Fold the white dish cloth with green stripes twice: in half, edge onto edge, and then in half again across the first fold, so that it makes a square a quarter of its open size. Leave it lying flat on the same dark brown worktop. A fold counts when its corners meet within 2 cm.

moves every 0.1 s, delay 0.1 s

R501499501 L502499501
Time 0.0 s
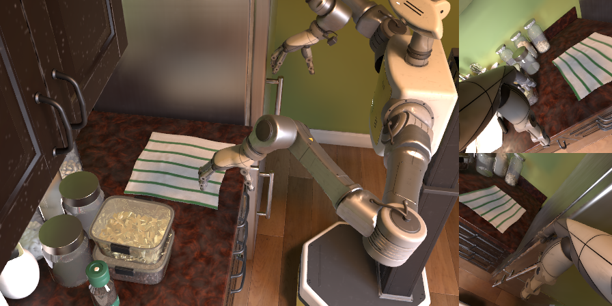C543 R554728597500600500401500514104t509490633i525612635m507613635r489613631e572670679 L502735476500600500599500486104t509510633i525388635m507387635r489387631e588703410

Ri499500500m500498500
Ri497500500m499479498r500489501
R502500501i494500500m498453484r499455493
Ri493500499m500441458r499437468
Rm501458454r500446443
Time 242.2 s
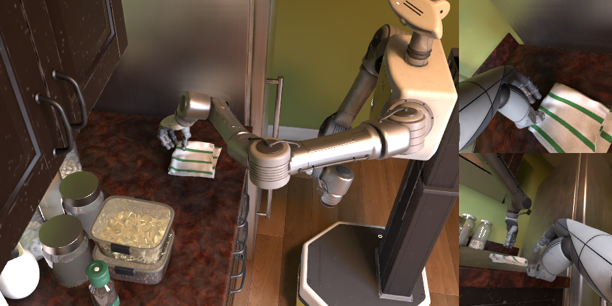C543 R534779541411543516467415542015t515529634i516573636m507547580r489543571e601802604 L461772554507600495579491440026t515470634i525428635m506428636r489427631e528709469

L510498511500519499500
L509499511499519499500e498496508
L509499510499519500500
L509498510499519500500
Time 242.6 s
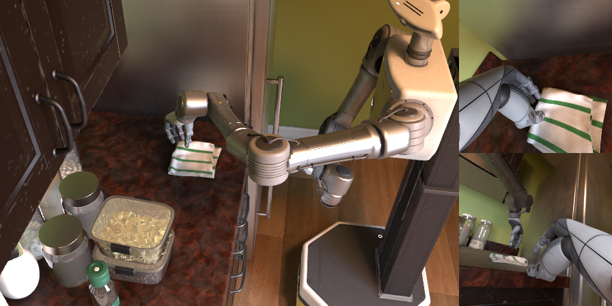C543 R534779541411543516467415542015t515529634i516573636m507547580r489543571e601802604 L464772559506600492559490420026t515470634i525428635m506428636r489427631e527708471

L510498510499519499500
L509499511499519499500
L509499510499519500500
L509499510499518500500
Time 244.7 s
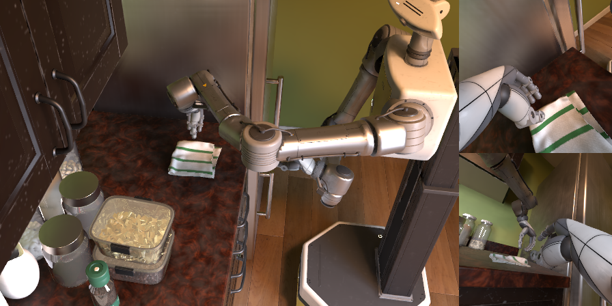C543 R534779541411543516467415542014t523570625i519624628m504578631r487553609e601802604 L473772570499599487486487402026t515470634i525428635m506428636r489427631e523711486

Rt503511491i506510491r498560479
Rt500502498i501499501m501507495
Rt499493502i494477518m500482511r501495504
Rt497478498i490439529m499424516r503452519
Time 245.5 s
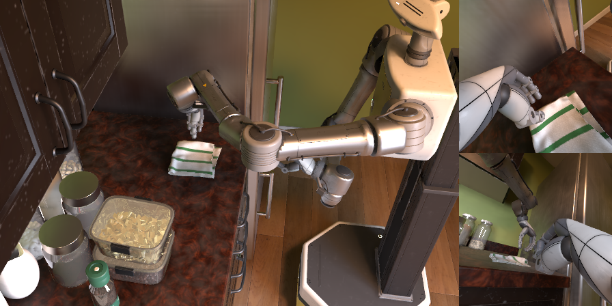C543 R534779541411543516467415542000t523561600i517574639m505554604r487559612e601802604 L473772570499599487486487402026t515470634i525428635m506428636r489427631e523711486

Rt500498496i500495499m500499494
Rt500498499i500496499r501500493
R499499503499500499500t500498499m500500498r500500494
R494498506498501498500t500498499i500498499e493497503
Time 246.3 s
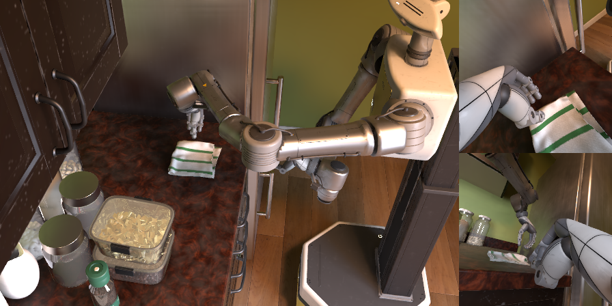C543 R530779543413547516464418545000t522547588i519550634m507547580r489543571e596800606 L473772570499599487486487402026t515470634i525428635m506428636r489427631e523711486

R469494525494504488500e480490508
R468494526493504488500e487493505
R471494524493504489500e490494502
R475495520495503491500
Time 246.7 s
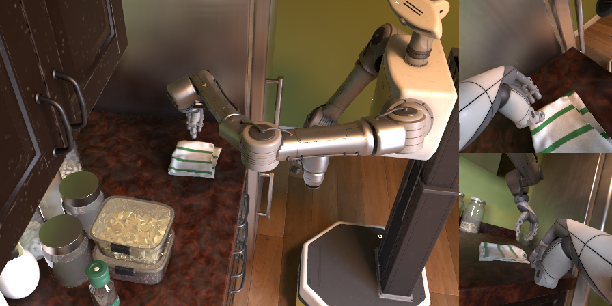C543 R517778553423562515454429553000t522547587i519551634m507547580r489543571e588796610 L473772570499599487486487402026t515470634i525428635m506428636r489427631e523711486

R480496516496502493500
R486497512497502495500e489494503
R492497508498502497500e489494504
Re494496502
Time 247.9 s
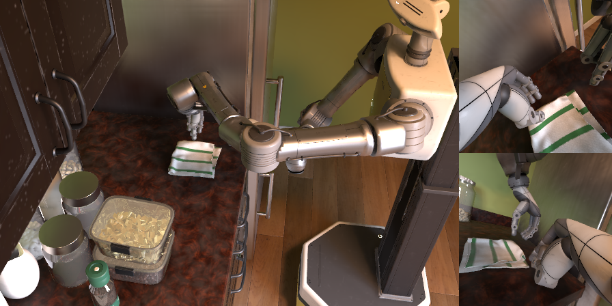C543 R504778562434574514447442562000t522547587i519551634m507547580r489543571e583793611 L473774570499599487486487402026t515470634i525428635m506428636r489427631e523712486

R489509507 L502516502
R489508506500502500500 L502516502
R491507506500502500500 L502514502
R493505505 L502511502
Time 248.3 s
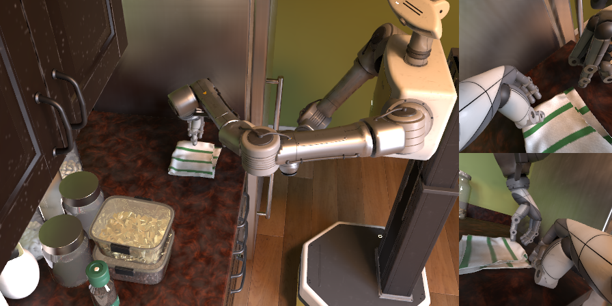C543 R499781565435574515449442563000t522547587i519551634m507547580r489543571e582793612 L474780571499599487486487402026t515470634i525428635m506428636r489427631e523716487

R495504504499501501500 L502508502
R497502503 L502504501
R500500501500500500500
hold
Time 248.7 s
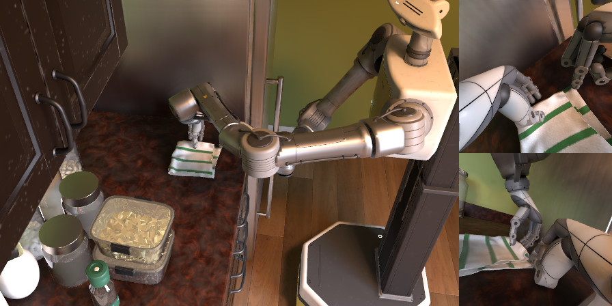C543 R496784566435574516450442564000t522547587i519551634m507547580r489543571e582793612 L474784571499599487486487402026t515470634i525428635m506428636r489427631e524718487

hold
R501499501
R500501501 L501499501t501496500i500503500m500504500r500503500
R499506501 L501500501t501494500i500504500m500506500r500505500
R499508501 Li500504500r500505500
R500507501e499499503 L502499500t501495500i500504500m500506500r500505500
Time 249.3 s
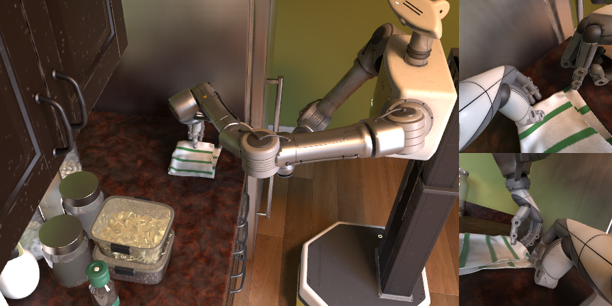C543 R496784566435574516450442564000t522547587i519551634m507547580r489543571e583793612 L474784571499599487486487402023t515469634i525429635m506430636r489429631e524718487

R501504501 Lt501496500i500504500m500506500r500505500
R501502501 L501499499t501496500i500504500m500506500r500505500
R501501500 L501499499t501496500i500504500m500506499r500505500
R501500500 L501498499t501496500i500504500m500506499r500505500
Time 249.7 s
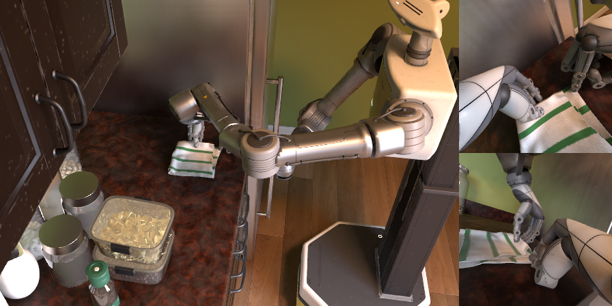C543 R496787566435574516450442564000t522547587i519551634m507547580r489543571e583793613 L474784571499599487486487402009t517462634i525435635m506438636r489436631e524718487

Lt501496500i500504500m500505500r500505500
Lt501496500i500505500m500504500r500505500
Lt501496500i500505500m500505500r500505500
Lt501495500i500505500m500505500r500505500
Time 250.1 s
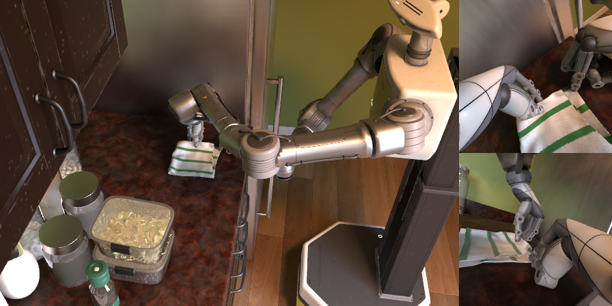C543 R496787566435574516450442564000t522547587i519551634m507547580r489543571e583793613 L474784570499599487486487402000t517458634i525440635m506444636r489442632e524718487

Lt501494500i500506500r500505500
L502498500t501496499i499506499
Lt502488496i498506498m500505497
Lt504470487i496515493m499511494
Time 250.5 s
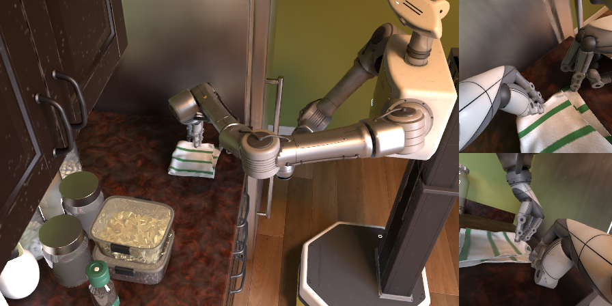C543 R495787566435574516450442564000t522547587i519551634m507547580r489543571e583793613 L474784570499599487486487402000t517458636i526444636m506446637r489448632e524718487

Lt506455476i494523488m499515491
Lt507450471i493526486m498517490
L501499501t507452472
Lt507452472
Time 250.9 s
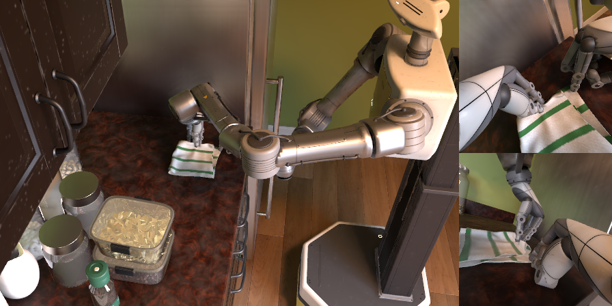C543 R495787566435574516450442564000t522547587i519551634m507547580r489543571e583793613 L474784570499599487486487402000t517456635i526444636m506448636r489449632e524718486

Lt507452472m498515491
Lt507453472
Lt507453472
Lt507453472
Lt507453472
Lt507453472
Lt507453472
Lt507453472
Lt507453472
Lt507453472
Lt507453472
Lt507453472
Lt507453472
Lt507453472
Lt507453472
Lt507453472
Lt507453472
Lt507453472
Lt507453472
Lt507453472
Lt507453472
Lt507453472
Lt507453472
Lt507453472
Lt507453472
Lt507453472
Lt507453472
Lt507453472
Lt507453472
Lt507453472
Lt507453472
Lt507453472
Lt507453472
Lt507453472
Lt507453472
Lt507453472
Lt507453472
Lt507453472
Lt507453472
Lt507453472
Lt507453472
Lt507453472
Lt507453472
Lt507453472
Lt507453472
Lt507453472
Lt507453472
Lt507453472
R502500501 Lt507453472
R502501501 Lt507453472
L502498500t507453472
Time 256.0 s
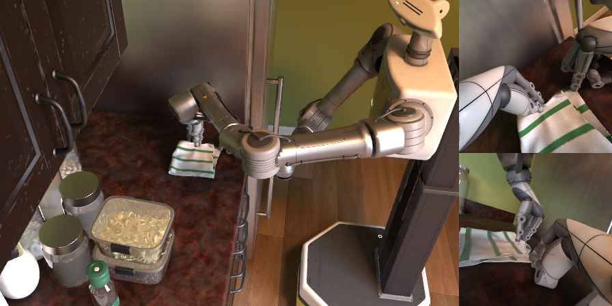C543 R496788566435574516450442564000t522547587i519551634m507547580r489543571e583793613 L474784570499599487486487402000t517456635i526444636m507447636r489449632e524718487

Lt507453472
Ri499500500 L503498500t507453472
L505498500t507453472
L506499500t507453472
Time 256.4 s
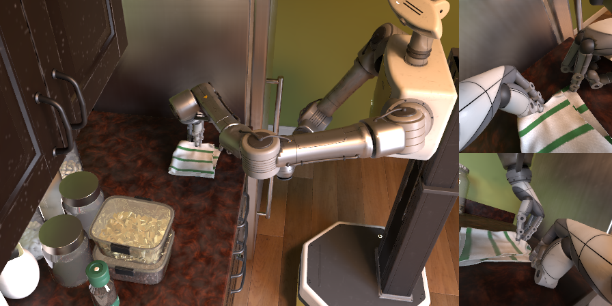C543 R496788566435574516450442564000t522547587i519552635m507547580r489543571e583793613 L474784570499599487486487402000t517456635i526444636m507447636r489449632e524718486

L506499500t507453472
L505499500t507453472
L505499500t507453472
L505500500t507453472
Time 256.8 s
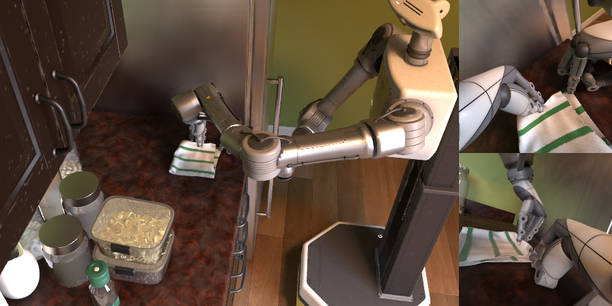C543 R496788566435574516450442564000t522548587i518552635m507547580r489543571e583793613 L476783570498599487486487402000t517456635i526444636m507447636r489449632e524718485

L504500500t507453472
Lt507453472
L502499501t507453472
Lt507453472
Lt507453472
Lt507453472
Lt507453472
Lt507453472
Lt507453472
Lt507453472
Ri500499500 Lt507453472
Lt507453472
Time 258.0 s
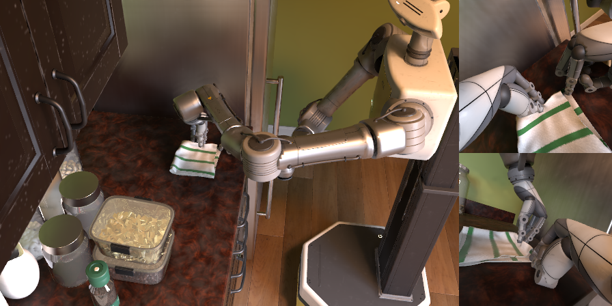C543 R496788566435574516450442564000t522548587i518552635m507547580r489543571e583793613 L477784570499599487486487402000t517456635i526444636m507447636r489449632e524718484

Lt507453472
Lt507453472
Lt507453472
Lt507453472
Lt507453472
Lt507453472
Lt507453472
Lt507453472
Lt507453472
Lt507453472
Lt507453472
Lt507453472
Ri500498499 Lt507453472
Lt507453472
Lt507453472
Lt507453472
Lt507453472
Lt507453472
Lt507453472
Lt507453472
Lt507453472
Ri500498499 Lt507453472
Ri500497499 Lt507453472
Ri501496498 Lt507453472
Ri501495498 Lt507453472
Ri501495498 Lt507453472
Ri501495498 Lt507453472
Ri501494498 Lt507453472
Ri501494498 Lt507453472
Ri501495497 Lt507453472
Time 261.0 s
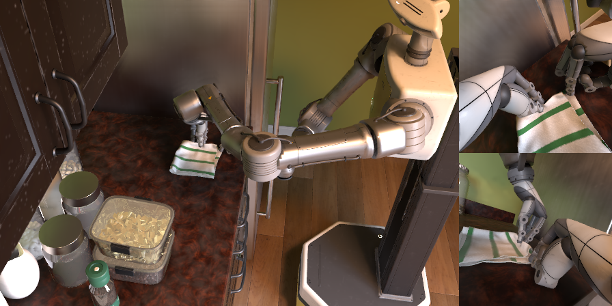C543 R496788566435574516450442564000t522548587i520547633m507547580r489543571e583793613 L477784570499599487486487402000t517456635i526444636m507447636r489449632e524718484

Ri501494497 Lt507453472
Ri500495498 Lt507453472
Ri500495498 Lt507453472
Ri501496498 Lt507453472
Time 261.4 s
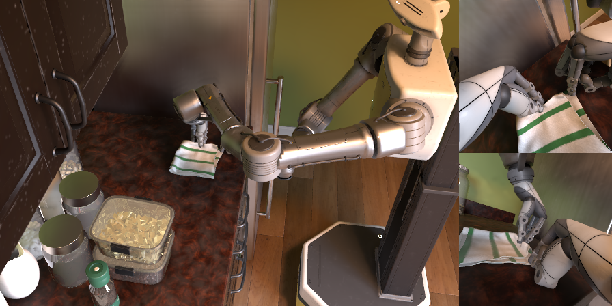C543 R496787566435574516450442564000t522547587i520545632m507547580r489543571e583793613 L477784570499599487486487402000t517456635i526444636m507447636r489449632e524718484

Lt507453472
R500501501i500499499 Lt507453472
Ri499501500 Lt507453472
Lt507453472
Lt507453472
Lt507453472
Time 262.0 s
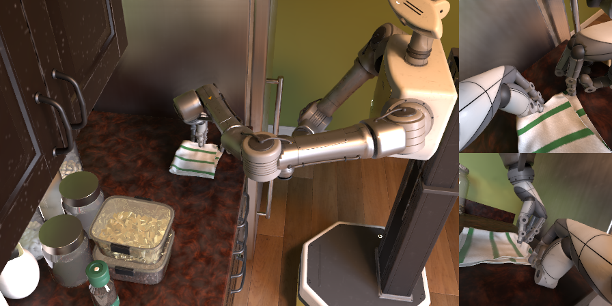C543 R496788566435574516450442564000t522548587i520545631m507547580r489543571e583793613 L477784570499599487486487402000t517456635i526444636m507447636r489449632e524718484

Lt507453472
R500501501i500499500 Lt507453472
R498501502 Lt507453472
R497501502 Lt507453472
R497501502 Lt507453472
R497501502 Lt507453472
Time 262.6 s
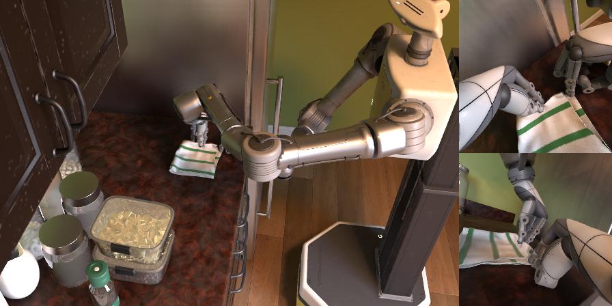C543 R495788566435574516450442564000t522548587i520544632m507547580r489543571e583793613 L477784570499599487486487402000t517456635i526444636m507447636r489449632e524718484

R497501502 Lt507453472
R498501502i500501500 Lt507453472
Ri499501500 Lt507453472
Lt507453472
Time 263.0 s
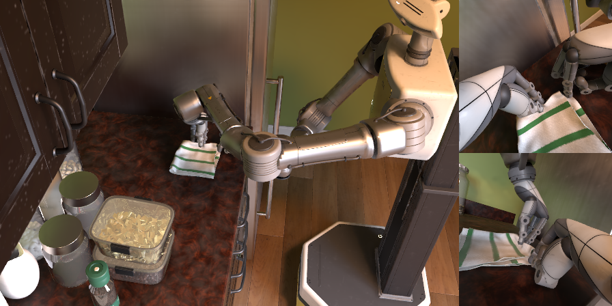C543 R494788567435574516450442564000t522548587i520544631m507547580r489543571e582792613 L477784570499599487486487402000t517456635i526444636m507447636r489449632e524718484

Lt507453472
Lt507453472
Lt507453472
Lt506456475i493524488m498513492r500499500
L501499502t503475488i496511494m499502496r500492500
L502499503t499501497i499492500m499489498r500489500
Ri500499500 L502499504t498513499i500487499m499487498r500485500
Lt497516500i500488499m500485500r500491499
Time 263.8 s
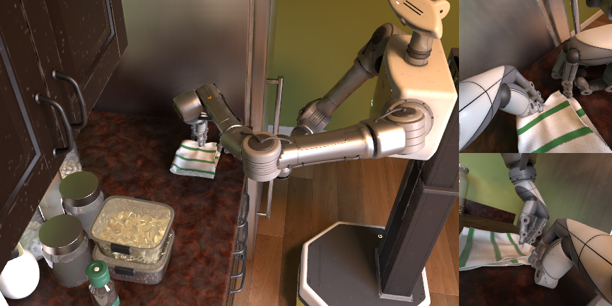C543 R494788567435574516450442564000t522548587i520545631m507547580r489543571e582792613 L477784570499599487486487402000t518454634i525441636m507443635r489442631e524718484

L501499503r500492500
L501499503t499505500i499498500m500496501
L501499503t500500501
Ri500501500 L501497502t500499500m500501500
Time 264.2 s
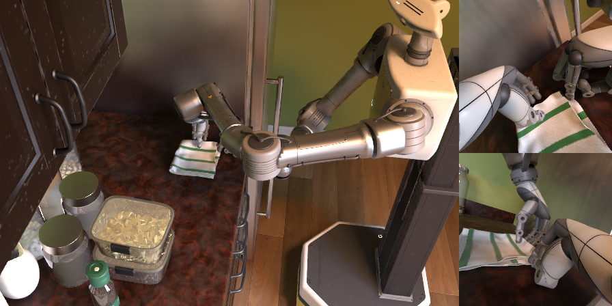C543 R494787567435574516450442564000t522548587i520544632m507547580r489543571e582792613 L477784571499599487486487402024t515469634i525429635m507429635r489432631e524718485

L501494501i500501500m500501500e498494505
Ri499502500 L501489500e499491502
L499484499
Ri499501500 L498482497
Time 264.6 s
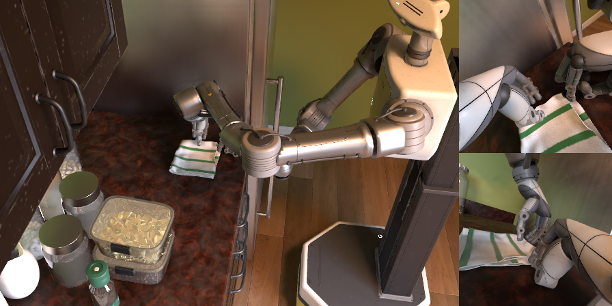C543 R494788567435574516450442564000t522548587i520545631m507547580r489543571e582793613 L477781572499599487486487402022t515468634i525431635m507430635r489430631e524716485

Ri500499500 L496482495
Ri500498500 L496484495
Ri500497499 L496487496
L498492497
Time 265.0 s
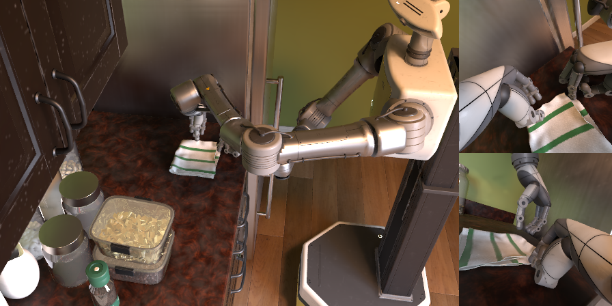C543 R494788567435574516450442564000t522548587i520545632m507547580r489543571e582792613 L475774570498599487486487402022t515469634i525431635m507430635r489430631e524712484

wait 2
Ri500498499
hold
L502500500
L505501497
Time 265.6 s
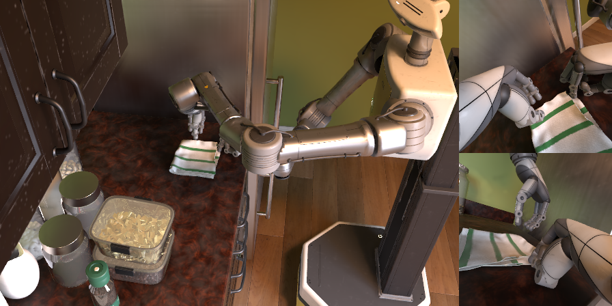C543 R494788567435574516450442564000t522548587i520545631m507547580r489543571e582792613 L475772569499599487486487402022t515469634i525431635m507430635r489430631e524711484

Ri500497499 L508504494
L511507491
L512509490
L512509490
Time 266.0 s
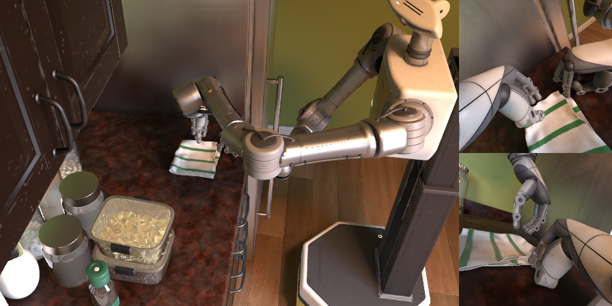C543 R494787567435574516450442564000t522548587i520544632m507547580r489543571e582792613 L477774567498599487486487402022t515469634i525431635m507430635r489430631e525712480

Ri500498499 L511511494
Ri500499499 L507514499
L504515504
Ri500500499 L502513505
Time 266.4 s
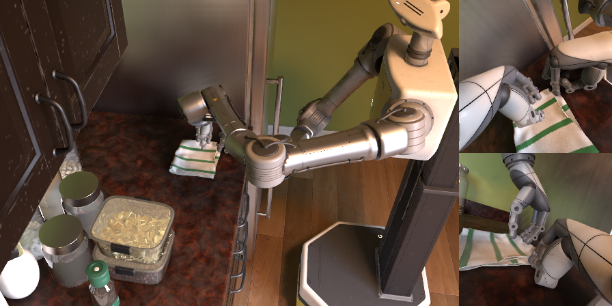C543 R494787567435574516450442564000t522548587i520545632m507547580r489543571e582792614 L481780564498599487486487402022t515469634i525431635m507430635r489430631e526715476

L502511504e499505506
Ri500499500 L502508503
Ri500498500 L502504502
Ri500497499 L502502501
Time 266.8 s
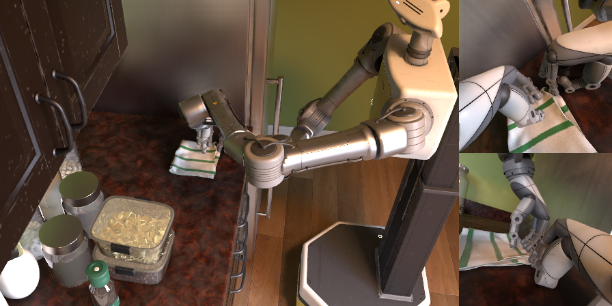C543 R494788567435574516450442564000t522548587i520545632m507547580r489543571e582792614 L482785565499599487486487402021t515469634i525431635m507431635r489430631e526717477

L501500501
hold
L501497501
L501492500
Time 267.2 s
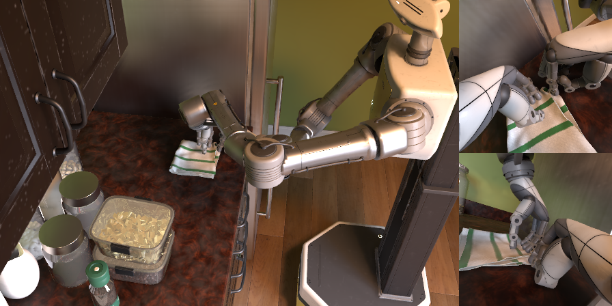C543 R494788567435574516450442564000t522548587i520545631m507547580r489543571e582792614 L482785565499599487486487402021t515469634i525431635m507431635r489430631e526717477

Ri500497499 L499487500
L496483500
L491485500
L485490501
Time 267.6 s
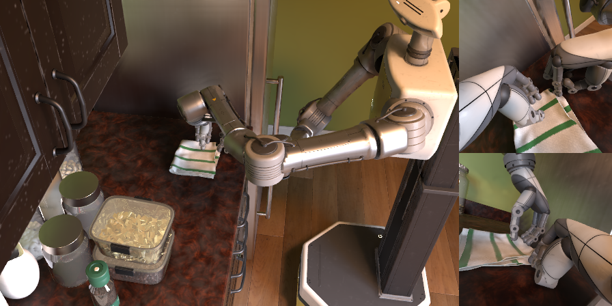C543 R494787567435574516450442564000t522547587i520544632m507547580r489543571e582792614 L480780565498599487486487402021t515469634i525431635m507431635r489430631e525715477

Ri500498499 L480495502
Ri500499499 L478497502
L479500502
L483504503
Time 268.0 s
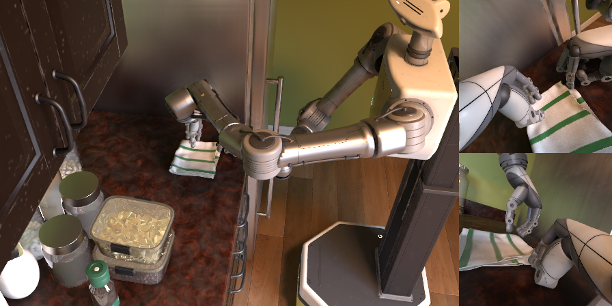C543 R494788567435574516450442564000t522548587i520545631m507547580r489543571e582792614 L471778565499599487486487402021t515469634i525431635m507431635r489430631e524715483

Ri500499500 L490508504
L496512504e498505514
L499513503
L501510502
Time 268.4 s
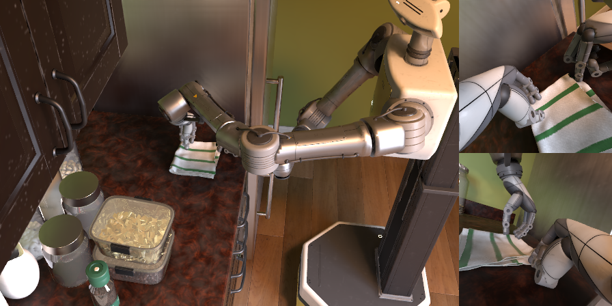C543 R494787567435574516450442564000t522548587i520545632m507547580r489543571e582792614 L467782566499599487486487402021t515469634i525431635m507431635r489430631e523717489

Ri500500499 L501506501
L501502501
Ri500501500
L502499501
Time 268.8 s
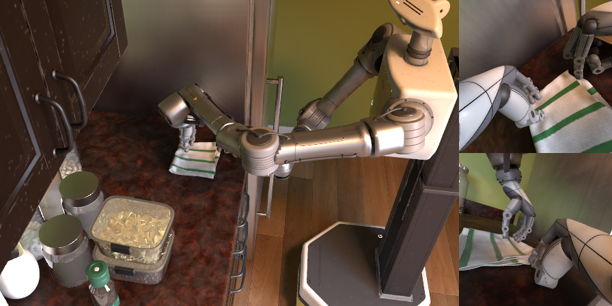C543 R494788567435574516450442564000t522548587i520545631m507547580r489543571e582792614 L467785567499599487486487402021t515469634i525431635m507431635r489430631e523719490

Ri500499500 L502497501
L502492500
Ri500498499 L503486500
L505480500
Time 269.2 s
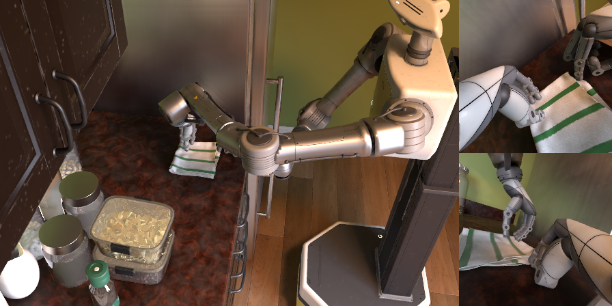C543 R494788567435574516450442564000t522548587i520545632m507547580r489543571e582792613 L467783567499599487486487402021t515469634i525431635m507431635r489430631e523718490

Ri500498499 L509479500
L514480498
Ri500497499 L517484498
L514487498
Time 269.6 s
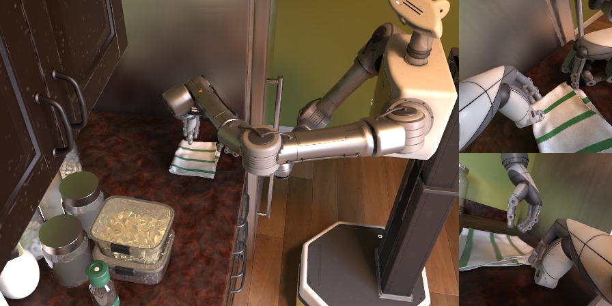C543 R494788567435574516450442564000t522548587i520545631m507547580r489543571e582792614 L471775566498599487486487402021t515469634i525431635m507431635r489430631e524714485

L510492499
hold
L502499501
hold
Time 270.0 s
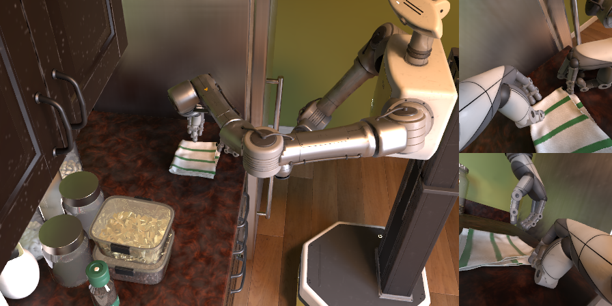C543 R494788567435574516450442564000t522548587i520545632m507547580r489543571e582792614 L474772566498599487486487402021t515469634i525431635m507431635r489430631e524712482

hold
R502496501i500498499
R503491500
R506487498i500501500
R511484496i499506503
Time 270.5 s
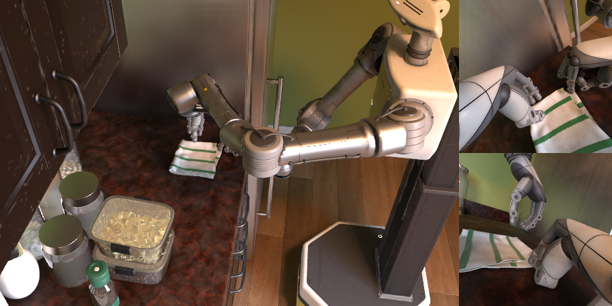C543 R494787567435574516450442564000t522548587i520543631m507547580r489543571e582792613 L474772566499599487486487402021t515469634i525431635m507431635r489430631e524712482

R519482493i498508504
R525483489e498500493
R527486488e492496497 Le499498504
R527490488e492494497
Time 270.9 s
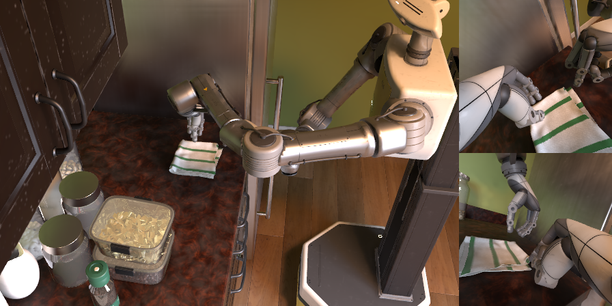C543 R500780564435574516449442564000t522548587i519550634m507547580r489543571e582792611 L474772566499599487486487402021t515469634i525431635m507431635r489430631e524712482

R525494489e495495497
R522498490e502501493
R517499493e507505491
R513499495e508505491
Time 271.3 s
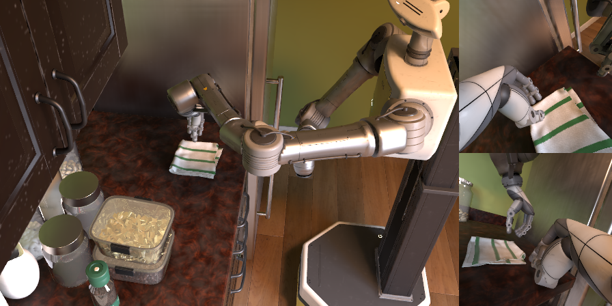C543 R510777559435574516450442564000t522547587i519550634m507547580r489543571e581791609 L474772566499599487486487402021t515469634i525431635m507431635r489430631e524711482

R507499498e505502495
hold
hold
hold
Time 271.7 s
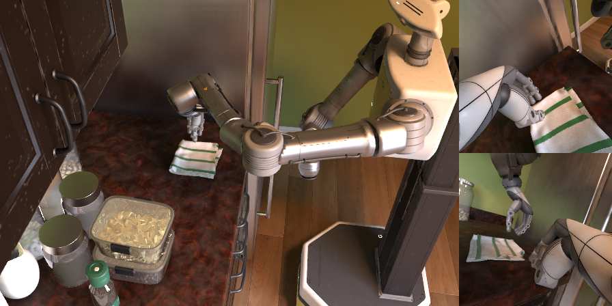C543 R515776557435574516450442564000t522547587i519550634m507547580r489543571e583792607 L474772566499599487486487402021t515469634i525431635m507431635r489430631e524711482

L507501501
L513502502
R502499500 L519504503
L524506504
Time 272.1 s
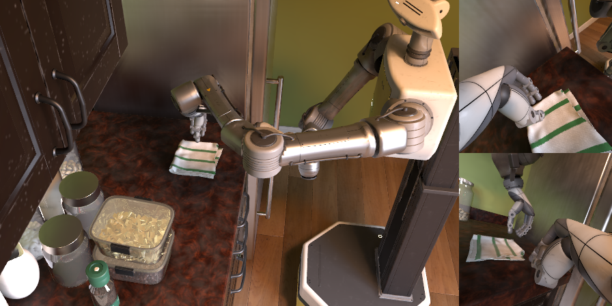C543 R514777557435574516450442564000t522547587i519550634m507547580r489543571e583793607 L477773566498599487486487402021t515469634i525431635m507431635r489430631e524711480

L525509505
L523509504
L516510502
L509510500
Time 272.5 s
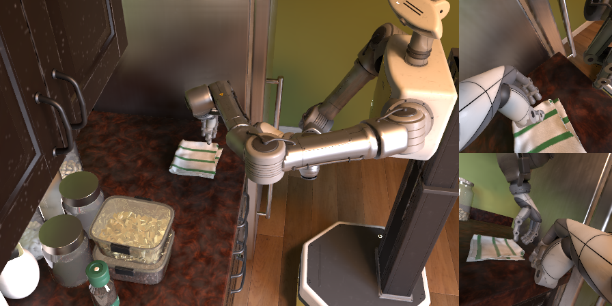C543 R515777557435574516450442564000t522547587i519550634m507547580r489543571e583793607 L487777568498599487486487402021t515469634i525431635m507431635r489430631e526712476

L504510499
L502509498
L501508499
L501507499
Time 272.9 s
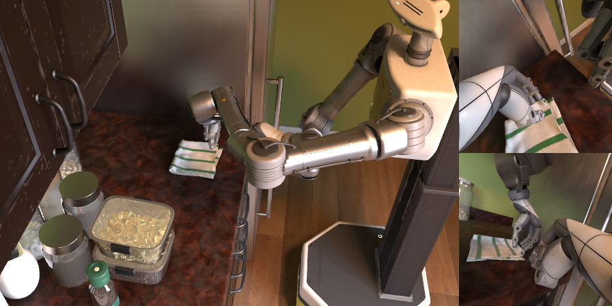C543 R515777557435574516450442564000t522547587i519550634m507547580r489543571e583793607 L488782567499599487486487402021t515469634i525431635m507431635r489430631e526715475

L502507499
L502507498e500503501
L501506498e500502501
L501504499e500503501
